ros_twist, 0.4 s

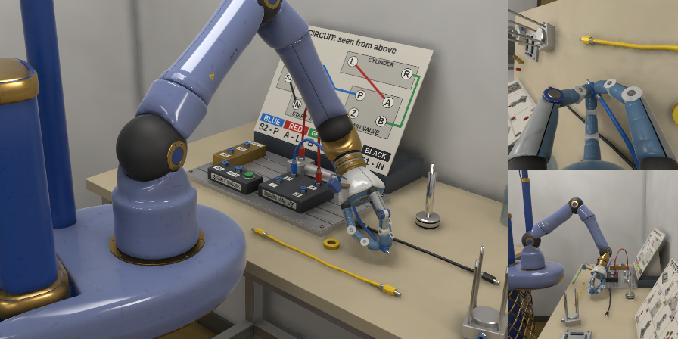R 482 -73 43, -4 -73 -69, 4 68 -73, 6, tips 0 -8 144, 12 3 145, -11 2 146. Base. Camera -334 -1049 731, 44 80 -40, 87 -49 0

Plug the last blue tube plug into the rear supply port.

twist: {linear: {x: -0.166, y: 0.112, z: 0.146}, angular: {x: 0.42, y: -0.09, z: -0.52}}
gripper: {position: 0.000}
thumb: {thumb_x: 0.000, thumb_y: 0.000, thumb_z: 0.000}
index: {index_x: -0.003, index_y: 0.000, index_z: -0.001}
middle: {middle_x: 0.000, middle_y: 0.000, middle_z: 0.000}
cmd_vel: {linear: {x: 0.000, y: 0.000}, angular: {z: 0.000}}
